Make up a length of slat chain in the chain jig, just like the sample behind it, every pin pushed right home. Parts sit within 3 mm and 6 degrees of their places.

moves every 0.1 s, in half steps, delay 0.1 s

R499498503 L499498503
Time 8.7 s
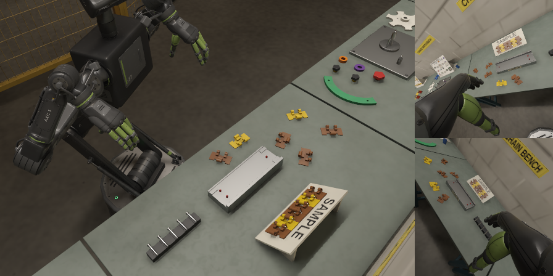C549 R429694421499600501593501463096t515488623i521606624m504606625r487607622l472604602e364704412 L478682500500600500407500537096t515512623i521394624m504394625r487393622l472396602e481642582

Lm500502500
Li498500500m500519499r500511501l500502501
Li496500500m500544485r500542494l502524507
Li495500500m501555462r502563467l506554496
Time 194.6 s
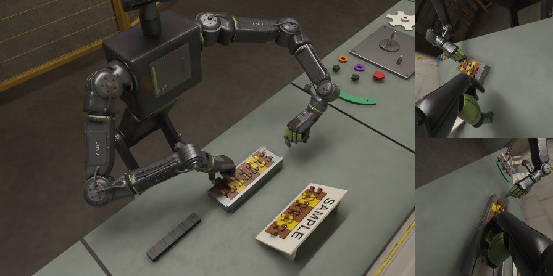C549 R506759426516597482575500566002t518534606i518560608m507543573r490540565l479539558e413726395 L578755465508597476595500532032t515486624i515421625m507457574r490460566l479460559e571689547

R500500500i501495500
R507500492499502498500i500496501
R510498488t500502500i501495500
R509498487t500502500i501496500
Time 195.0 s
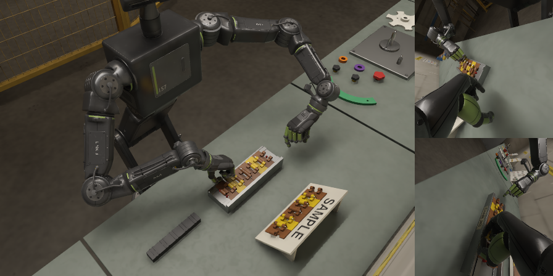C549 R507759425518596478577500564000t518537606i519555608m507543574r490540566l479539559e411727396 L578755465508597476595500532032t515486624i515421625m507457574r490460566l479460559e571689547

R508498489t500502500
R505498493t500504500i500498500
Rt500504500
Rt500502500
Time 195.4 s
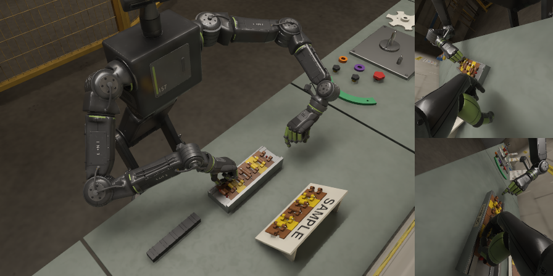C549 R509759423518596478577499564000t518540607i519552608m507543574r490540566l479539559e413727395 L578755465508597476595500532032t515486624i515421625m507457574r490460566l479460559e571689547

R492494506t500502498i500496498m500500499
R487490511t501505496i501494496m500500497r500500497l500500498
R484478508t501507495i502492495l501500497
R480466501t501507496m500500498l501500498
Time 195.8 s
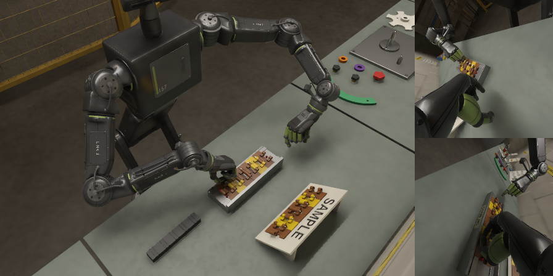C549 R508758425518596478577500564000t518540606i519551608m507543572r490540564l479539558e412727395 L578755465508597476595500532032t515486624i515421625m507457574r490460566l479460559e571689547

R464458482500498500500t501504497i501497497l501500500
R446456462501496502500t500499499i500503499m500500502r500500502l500500502
R428452444501496502500t499486501i497518500
R418450437501496502500t500493501i499508501r500500502
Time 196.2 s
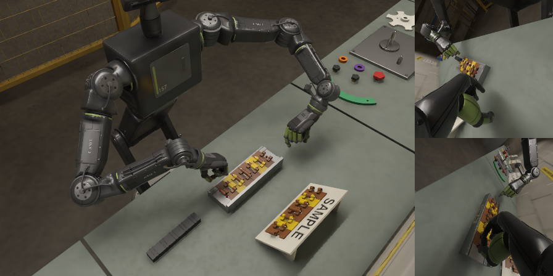C549 R499749419518596479576500565000t518539605i519553607m507543572r490540564l479539558e406721392 L578755465508597476595500532032t515486624i515421625m507457574r490460566l479460559e571689547

R416452436503494501500t499486501i498515501m499501502l500500501
R420452436504494503500t500494500i499506500
R431458445502496504500t498484503i497517502m500500501
R445466456501496502500t499494501i499505500
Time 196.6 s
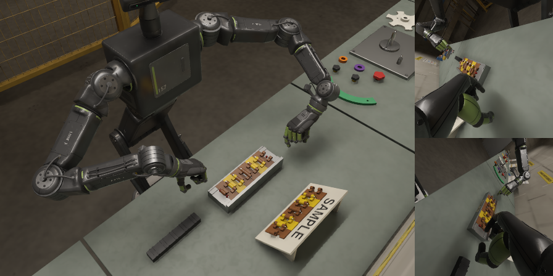C549 R482739406518596481574500568016t517525607i517569608m506544574r490540566l479539559e386705388 L577755465508597476595500532032t515486624i515421625m507457574r490460566l479460559e571689547

R463478469t498488505i498513508
R478486482t498491507i499508507
R488492493
Ri500502501
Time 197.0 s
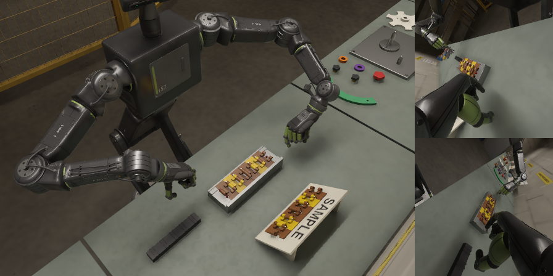C549 R475735400518597481573500569037t515511614i515583616m506543574r490540566l479539559e377696390 L577755465508597476595500532032t515486624i515421625m507457574r490460566l479460559e571689547

hold
Rt501500500
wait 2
L495486509t500501500i500499500
L491472518t500502500i500497500
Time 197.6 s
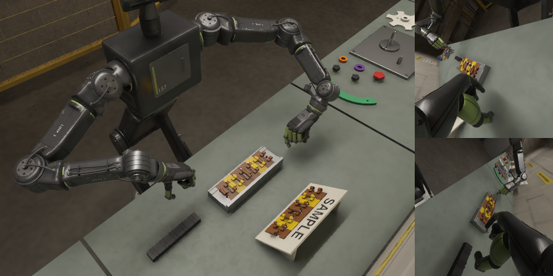C549 R474735400518597481573500569039t515510615i515584616m506543574r490540566l479539559e376696390 L577755465508597476595500532032t515486624i515421625m507457574r490460566l479460559e571689547

R499498503 L484450532
L479430544t500504500i500497500
L476422552t500503500
L477424549t500503500i500498500
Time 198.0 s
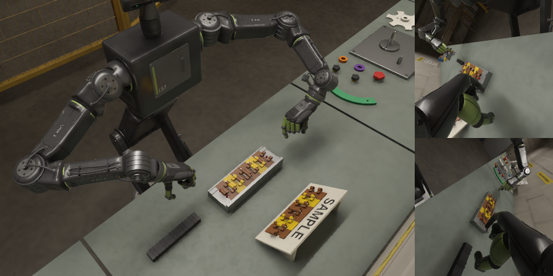C549 R474735400518597481573500569039t515510615i515584616m506543574r490540566l479539559e376696390 L575745471509597476595500533036t515488624i515418625m507457574r490460566l479460559e569685555

L482442536
L488464521
L494484510
hold
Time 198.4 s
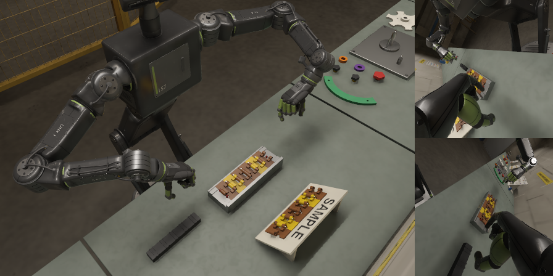C549 R474735400518597481573500569039t515510615i515584616m506543574r490540566l479539559e376696390 L571733479509597475595500533039t515491624i515416625m507457574r490460566l479460559e566681564

hold
hold
hold
hold
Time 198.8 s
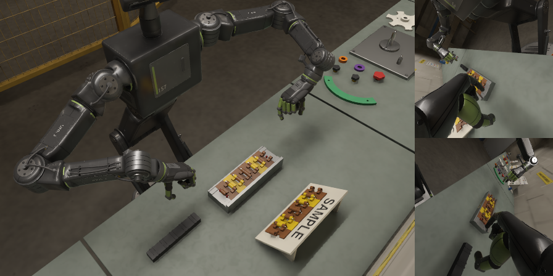C549 R475735400518597481573500569039t515510615i515584616m506543574r490540566l479539559e376696390 L571732479508597476595500533039t515491624i515416625m507457574r490460566l479460559e566680564

hold
hold
hold
hold
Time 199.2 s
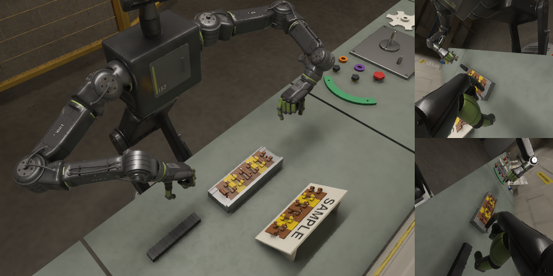C549 R474735400518597481573500569039t515510615i515584616m506543574r490540566l479539559e376696390 L571732479508597476595500533039t515491624i515416625m507457574r490460566l479460559e566680564

hold
hold
hold
hold
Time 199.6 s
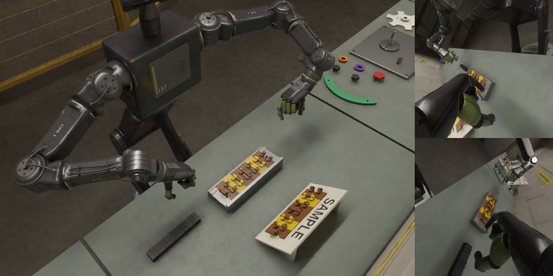C549 R474735400518597481573500569039t515510615i515584616m506543574r490540566l479539559e376696390 L571732479508597476595500533039t515491624i515416625m507457574r490460566l479460559e566680564

done
